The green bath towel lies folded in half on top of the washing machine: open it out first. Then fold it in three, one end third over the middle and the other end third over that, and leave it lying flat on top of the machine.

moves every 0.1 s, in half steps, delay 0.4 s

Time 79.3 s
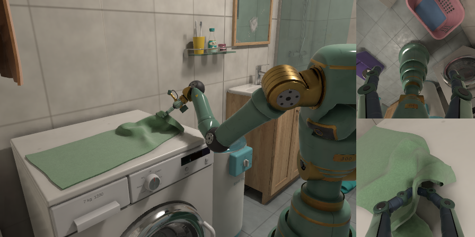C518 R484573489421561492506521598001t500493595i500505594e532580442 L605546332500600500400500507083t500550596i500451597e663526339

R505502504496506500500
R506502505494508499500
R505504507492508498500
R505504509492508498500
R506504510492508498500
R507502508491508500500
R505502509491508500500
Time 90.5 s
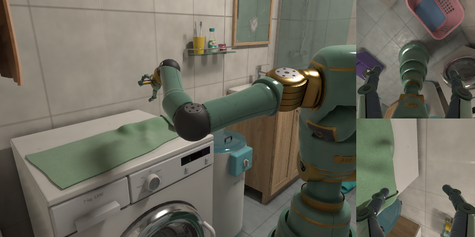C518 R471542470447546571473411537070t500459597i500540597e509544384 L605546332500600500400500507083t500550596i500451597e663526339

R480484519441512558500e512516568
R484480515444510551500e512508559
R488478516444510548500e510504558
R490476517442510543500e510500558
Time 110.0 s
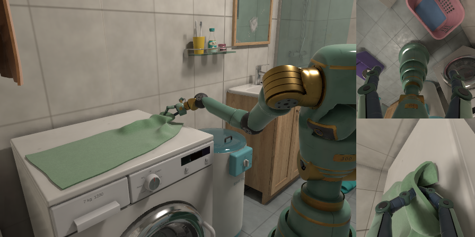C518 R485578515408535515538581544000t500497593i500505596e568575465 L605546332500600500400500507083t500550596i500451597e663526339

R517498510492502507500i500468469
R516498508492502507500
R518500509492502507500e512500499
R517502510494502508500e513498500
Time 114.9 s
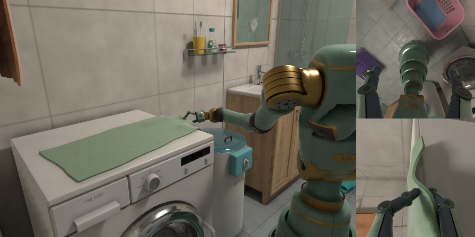C518 R505588526401510512512598513001t500498592i500509598e575574466 L605546332500600500400500507083t500550596i500451597e663526339

R509504504503492493500t500482500i500521500
R507502503
hold
Rt500496499
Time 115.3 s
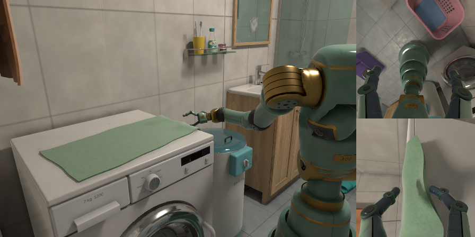C518 R508591527402517506518597519041t500473597i500525597e574571468 L605546332500600500400500507083t500550596i500451597e663526339

hold
hold
hold
hold
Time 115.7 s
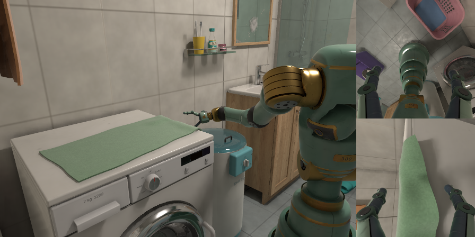C518 R509591527402519503519596521078t500455597i500544597e573570468 L605546332500600500400500507083t500550596i500451597e663526339

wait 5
R497504496496500505500t500498500i500502500
R494510490491500509500t500496500i500504500
R493514483487500514500
R491516478484500515500
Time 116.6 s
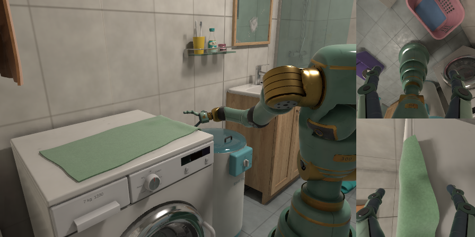C518 R509591527402519503519596521080t500454596i500545597e573570468 L605546332500600500400500507083t500550596i500451597e663526339

R486512473485500513500
R481510471489500510500
R479506474495500506500
R480500477
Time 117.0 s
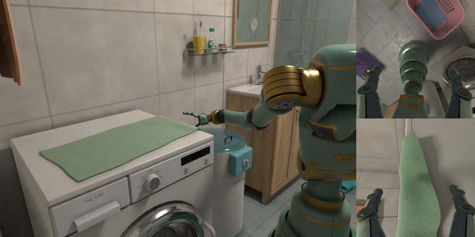C518 R507593524401512502512598513083t500450596i500549597e572573466 L605546332500600500400500507083t500550596i500451597e663526339

R484496483
R487494489
R492488494
R496482498t500502501i500498501
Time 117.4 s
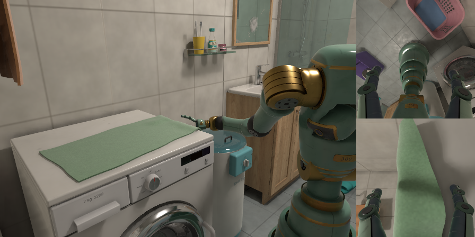C518 R504595518400506502506600507083t500450596i500549597e573577463 L605546332500600500400500507083t500550596i500451597e663526339

R500480500t500501500i500499500
R501480503t500503500i500498500
R501484503t500506502i500491503
R503490504t500502500i500499500
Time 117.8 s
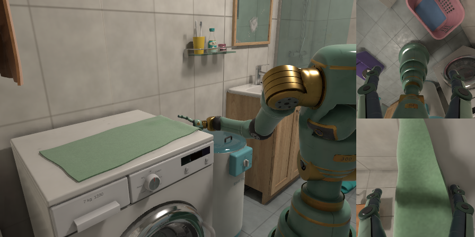C518 R500593515400506502506600507083t500450596i500549597e575579461 L605546332500600500400500507083t500550596i500451597e663526339

Rt500506501i500491502
R501498503t500498499i500503499
Rt500504501i500494501
Rt500496499i500505498
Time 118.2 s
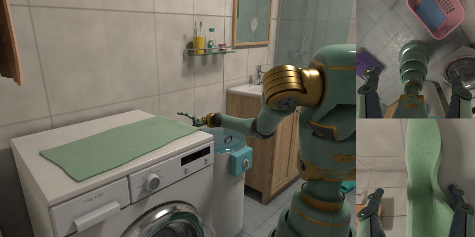C518 R500589515400506502506600507079t500455597i500545598e576578462 L605546332500600500400500507083t500550596i500451597e663526339

Rt500499499i500502499
R505498504t500504500i500497500
R507496508497502501500t500504499i500498499
R510496511t500505499
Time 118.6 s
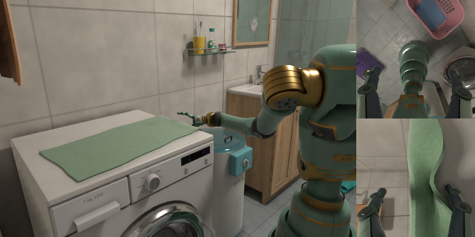C518 R501589515400506502506600507074t500457598i500541599e576578462 L605546332500600500400500507083t500550596i500451597e663526339

R513500515t500509499i500493499
R514500518t500510500i500490499
R514498518t500504501i500494501
R514496518501500498500t500511500i500479499
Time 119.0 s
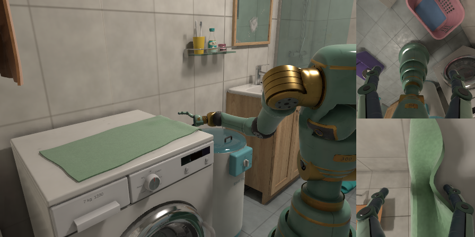C518 R501588516400506502506600506071t500459597i500541598e576578462 L605546332500600500400500507083t500550596i500451597e663526339

R515496516504500497500t500503500i500492500
R513496515504500497500t500505499i500490499
R511496514504500497500t500504500i500487500
R506498510504500497500t500506500
